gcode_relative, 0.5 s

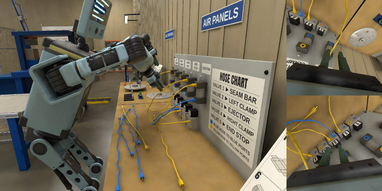R 562 65 211, 59 16 -79, 28 88 38, 25. L 580 326 348, 46 14 -88, -24 97 3, 25. Base. Camera 331 -1044 466, 10 96 -26, 99 -11 -3

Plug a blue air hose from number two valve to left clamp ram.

T1 G91 G1 X-59.5 Y-74.8 Z69.3 A-5.0 B2.4 C-15.0 S25.4
T2 G91 G1 X-62.5 Y-34.1 Z-29.4 A1.2 B-1.5 C11.8 S25.4
